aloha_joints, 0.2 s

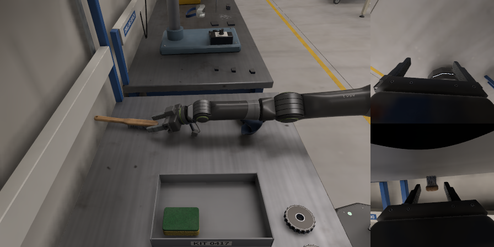R joints 53 61 17 15 -23 -157, 614 -884 931, 55 -75 -37, 81 59 0, 60. L joints 44 9 54 10 -97 5, 641 234 652, 0 0 -100, 0 -100 0, 110. Torso joints 582. Camera 1010 -242 1547, -50 -57 -65, -72 69 -5
[0.765, 0.150, 0.941, 0.179, -1.686, 0.093, 1.00, 0.925, 1.057, 0.295, 0.269, -0.409, -2.747, 0.55, 0.582]

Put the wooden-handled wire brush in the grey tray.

[0.765, 0.150, 0.943, 0.178, -1.688, 0.093, 1.00, 0.915, 1.058, 0.311, 0.267, -0.417, -2.736, 0.55, 0.580]
